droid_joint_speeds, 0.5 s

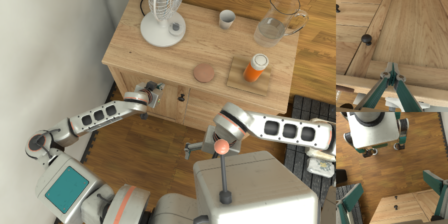R joints 156 0 -83 97 -90 112 -117, 441 75 444, -29 0 -96, 0 100 0, 144. L joints 99 70 -58 125 70 -75 68, 734 346 280, 66 -12 -74, 18 98 -1, 0. Torso joints 26. Camera 307 174 1264, 31 10 -95, 30 -96 -1

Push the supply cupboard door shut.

[0.00, 0.00, 0.00, 0.00, 0.00, 0.00, 0.00, 0.00, 0.00, 0.04, 0.02, 0.05, 0.02, -0.02, 0.02, 0.79, 0.000]
